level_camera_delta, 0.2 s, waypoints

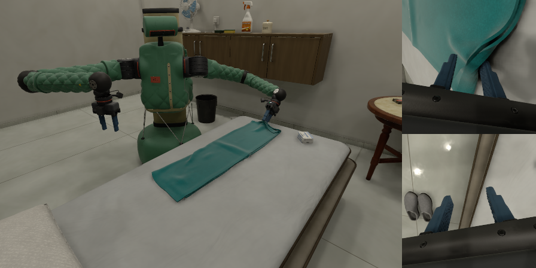R -425 415 930, 0 100 0, 95 0 -30, 55. L 407 567 1338, -52 67 -53, 47 74 48, 39. Camera 614, -1 44 90, 100 2 0

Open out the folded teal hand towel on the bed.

R500500500 L500500500500500500511
